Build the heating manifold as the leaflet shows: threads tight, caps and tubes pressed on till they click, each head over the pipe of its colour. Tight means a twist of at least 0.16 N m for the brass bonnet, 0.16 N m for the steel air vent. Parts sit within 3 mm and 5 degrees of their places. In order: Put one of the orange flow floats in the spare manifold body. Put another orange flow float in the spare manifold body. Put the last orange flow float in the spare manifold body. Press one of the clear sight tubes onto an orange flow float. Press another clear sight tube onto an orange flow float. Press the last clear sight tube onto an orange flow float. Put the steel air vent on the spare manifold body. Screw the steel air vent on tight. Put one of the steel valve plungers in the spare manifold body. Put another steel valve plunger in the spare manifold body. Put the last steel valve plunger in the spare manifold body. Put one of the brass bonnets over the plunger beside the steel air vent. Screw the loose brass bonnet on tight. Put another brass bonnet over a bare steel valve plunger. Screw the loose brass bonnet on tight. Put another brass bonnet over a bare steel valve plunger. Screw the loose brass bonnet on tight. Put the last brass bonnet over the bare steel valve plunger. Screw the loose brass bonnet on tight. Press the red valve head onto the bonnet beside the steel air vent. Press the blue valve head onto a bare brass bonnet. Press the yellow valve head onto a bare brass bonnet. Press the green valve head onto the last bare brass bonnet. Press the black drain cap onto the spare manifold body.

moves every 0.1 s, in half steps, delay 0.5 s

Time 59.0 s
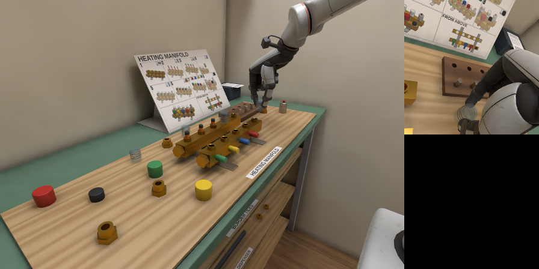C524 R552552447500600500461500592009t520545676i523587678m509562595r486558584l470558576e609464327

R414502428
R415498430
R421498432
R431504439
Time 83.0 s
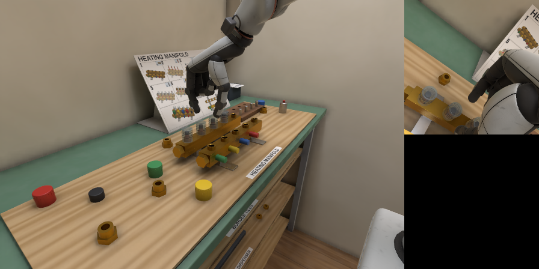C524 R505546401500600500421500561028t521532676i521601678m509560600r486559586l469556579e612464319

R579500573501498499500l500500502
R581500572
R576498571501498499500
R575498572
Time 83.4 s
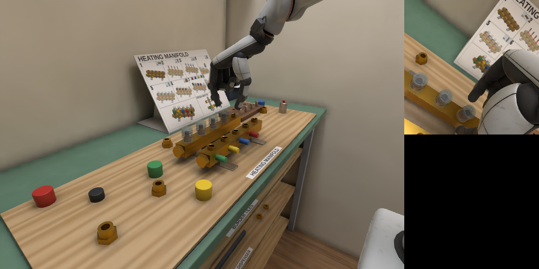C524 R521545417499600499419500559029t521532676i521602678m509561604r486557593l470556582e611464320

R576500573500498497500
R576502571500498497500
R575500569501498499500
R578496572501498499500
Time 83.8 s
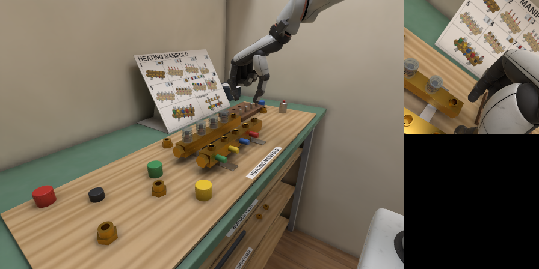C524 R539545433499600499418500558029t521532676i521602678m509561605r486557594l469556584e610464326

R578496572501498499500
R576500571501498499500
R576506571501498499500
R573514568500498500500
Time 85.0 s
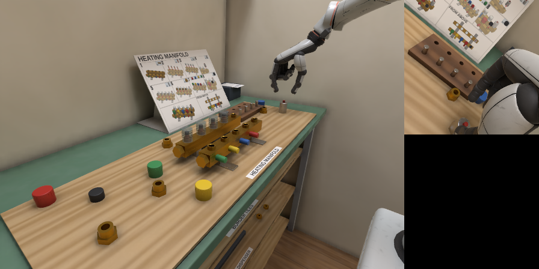C524 R586551479500600499415501552029t521532676i521602678m509561605r486557594l469556584e614477364

hold
hold
R498498496
R497498495
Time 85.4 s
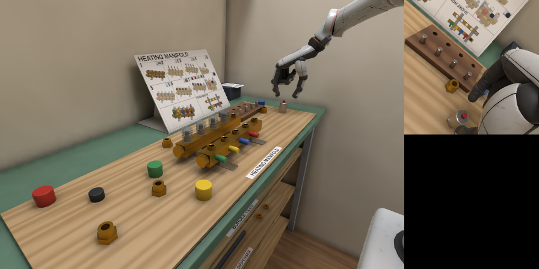C524 R588555481500600499415501552029t521532676i521602678m509561605r486557594l469556584e615478366

hold
hold
hold
R500510508
R501524517
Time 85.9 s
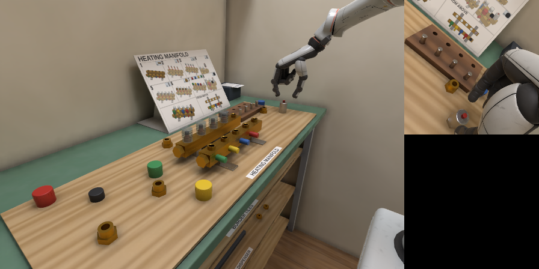C524 R588555481501600500415501553029t521532676i521602678m509561605r486557594l469556584e615478366

R499538516
R499540507
R500532500
R500524497
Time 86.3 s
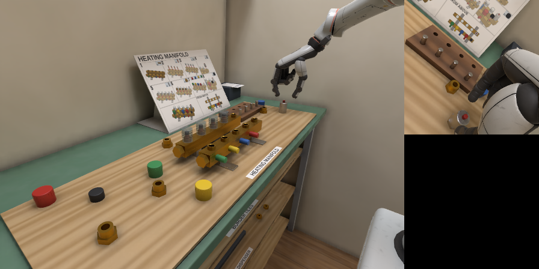C524 R588555481501600500415501553029t521532676i521602678m509561605r486557594l469556584e615478365

R500512497
R500504497
hold
hold
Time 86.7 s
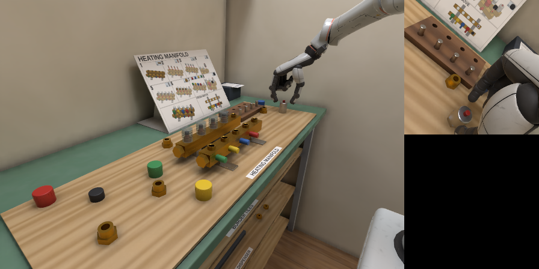C524 R588563484500600499415501552029t521532676i521602678m509561605r486557594l469556584e615480370

hold
Rt501505500i500495500
Rt500510500i500489500
Rt500511500i500488500
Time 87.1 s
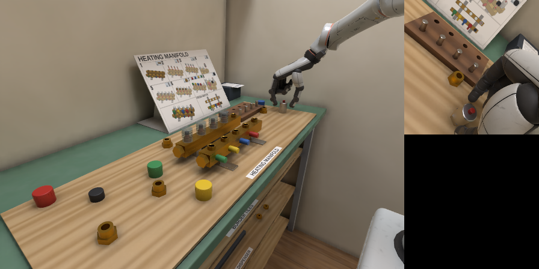C524 R588566484500600500415501552029t521532676i521602678m509561605r486557594l469556584e615481370

Rt500510500i501488500
Rt500508500i500494500m500500501
Rt500502499i500495498
Rt501510497i501487496m500500497r500500496l501500497
Rt502518494i503479493m500499495l501501496
R499488499t502521493i503479493m500500495r500500496
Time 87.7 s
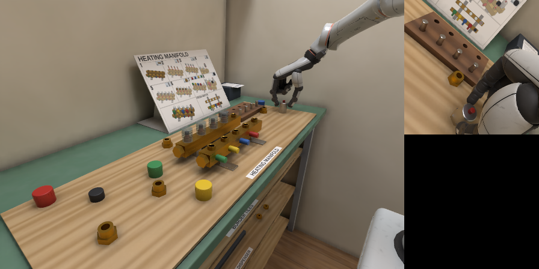C524 R588566484501600500415501553016t521540676i522593678m509561605r486557594l469556584e615481370

R497468497t502523493i503478493m500500495r499500496l501501496
R487444488500494500500i504478493m500500495r499500496
R473422473500482500500t502522494r500500496l501501497
R458422460500468500500m500500496r500501496l500501497
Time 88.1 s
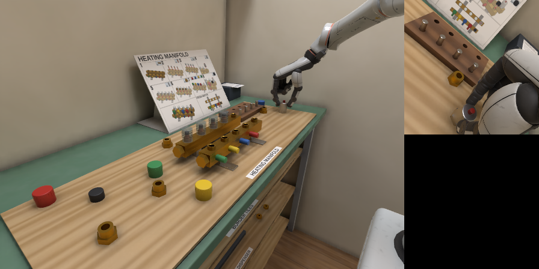C524 R588566484501600500415501553013t521541677i522590678m509562605r486557593l470556584e615481370

R443438449500454500500m500500496r500501496l500501497
R433464443497448500500
R426480439497446500500m500500496r500501496l500501497
R423490436497446500500
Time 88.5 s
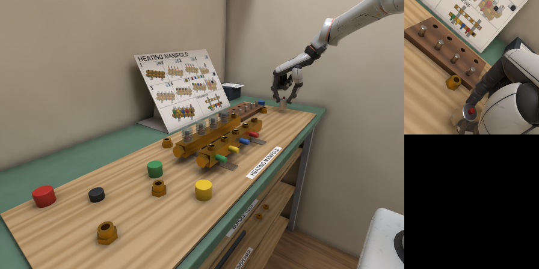C524 R587560483500600500414500551012t521542676i522589678m509562598r486557588l470557578e615480369

R424496438497446500500m500501497r500502498l500501498
R424498438496446502500
R425500436496446502500m500502498r499502499
R425500433497446500500
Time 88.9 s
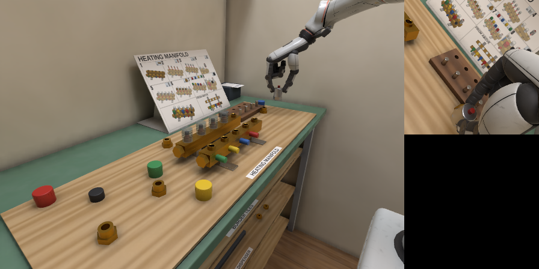C524 R575547473501600501403500523012t521542676i523589678m509562593r486558583l470558575e612479367

R425498436497448500500
R425496436496448499500
R424496438496446499500
R430498440497448500500
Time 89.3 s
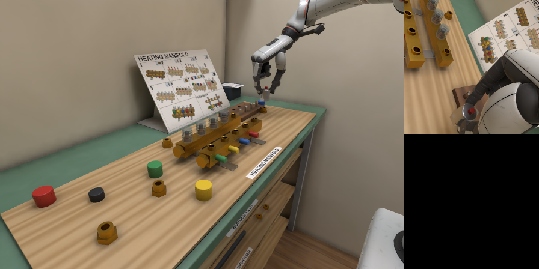C524 R559546460501600501402501482012t521542676i523589678m509562590r486560580l469559573e606480368

R434500441497452500500
R446504452497462500500
R463510467497476500500
R483510483497490500500
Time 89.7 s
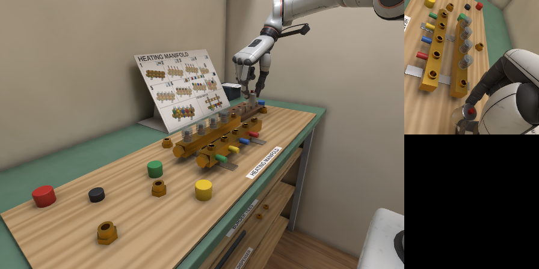C524 R542546447501600502417501445013t521542676i523589678m509564589r486560580l469559572e597482369

hold
hold
hold
hold
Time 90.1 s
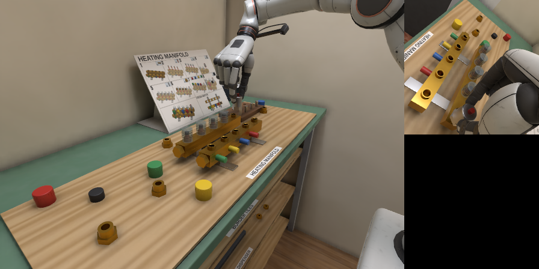C524 R528546435500600502441501420013t521542676i523589678m509564589r486560580l469559572e588486370

Rt504522494r500501499
R503498500
hold
hold
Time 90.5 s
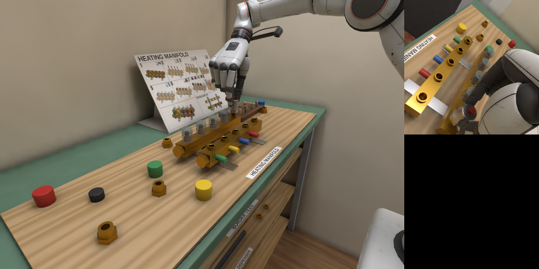C524 R526548433500600501444501417013t521542676i523589678m509564589r486560580l469559572e586486371

R501498499
hold
hold
R499500499
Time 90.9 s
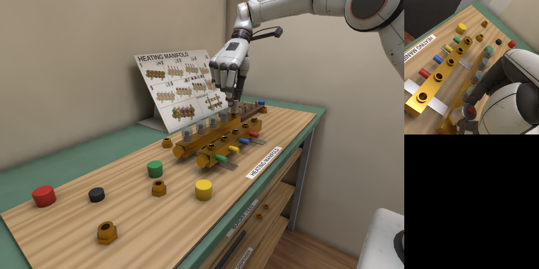C524 R526548433500600500444500417013t522542676i523589678m509564589r486561579l469559572e587487371

R499504499
R500508500
R500508500
R501506499
R503506497
R503506497
R501498499
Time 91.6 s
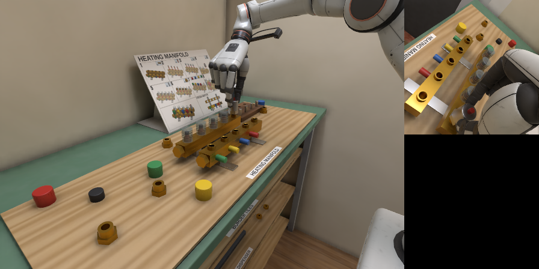C524 R526549433500600500444500417013t522542676i523589678m509564589r486561579l469559572e586487371

hold
hold
hold
Rt501522493
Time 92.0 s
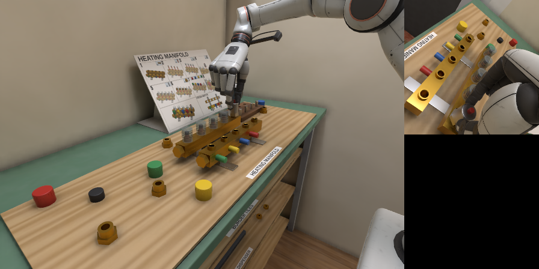C524 R526551433500600500444500417013t523542676i523589678m509564589r486561579l469559572e586487371

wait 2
R501498499500510500500
R503500500499524501500t501520494i502479493
R506502500499540501500
R504502498500556500500
R503502500501570501500
R503502500501582501500i503480494
R504502498503588503500t503519495
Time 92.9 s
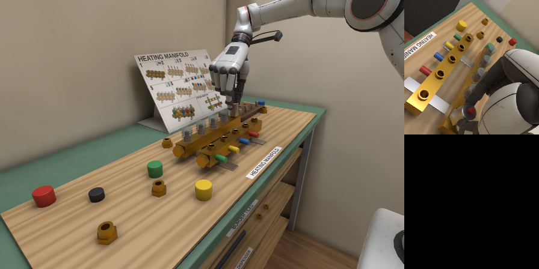C524 R526551433500600500442500419013t522542676i523589678m509564589r486561579l469559572e587486370

R504502498504584501500
R503502497504580501500
R503502497504574501500
R503500497504566501500
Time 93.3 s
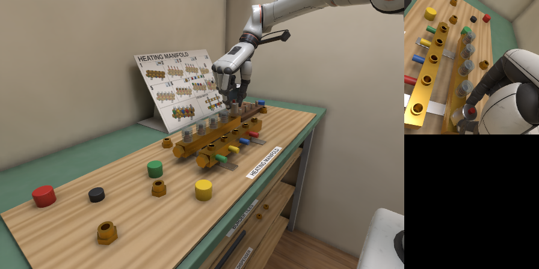C524 R526551433501600499415500448013t521543676i522589678m509564589r486561579l469559572e593478362

R503502497503560500500
R503502497503556500500
R503502497503554500500
R503502497504548498500
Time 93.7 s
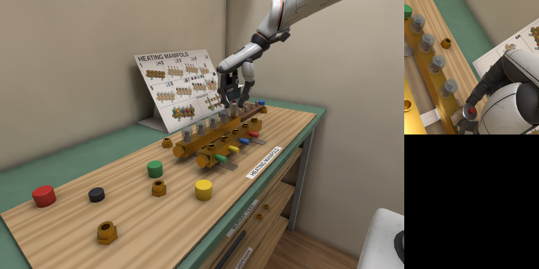C524 R526551433501600498400501509013t521542676i522589678m509564589r486561579l469559572e601469344

R503502497503546497500
R503502497501546499500
R503502497501546499500
R503502497501546499500
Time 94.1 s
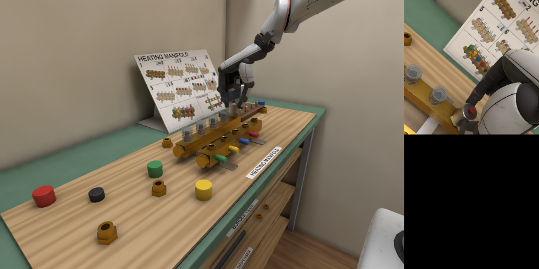C524 R527551434499600499415500553013t521543676i522589678m509564589r486561579l469559572e605465332

R501502496500546497500
R500502497500546497500
R501502499500546497500
R501500499500556497500
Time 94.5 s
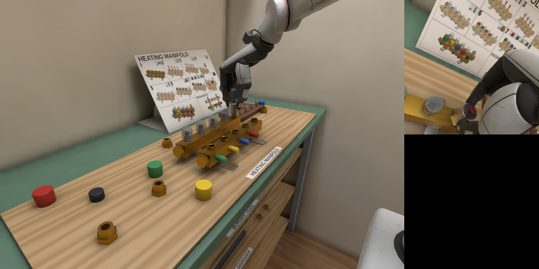C524 R527551434499600499440500580012t522543676i522589678m509564589r486561579l469559572e607464327

R501500499500570497500
R501500499501580496500
R501500499500586497500
R500500497500592497500
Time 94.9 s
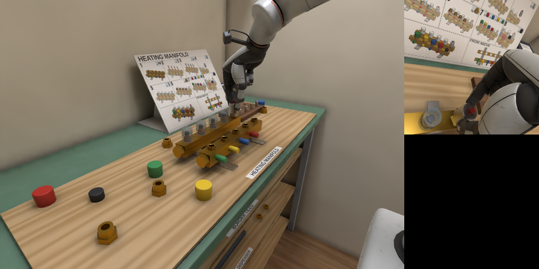C524 R527551433499600500471500596012t521543676i522590678m509564589r486561579l469559572e606464326

R501500499498592496500
R500500500497592497500
R501500499497588497500
R501500499497582497500
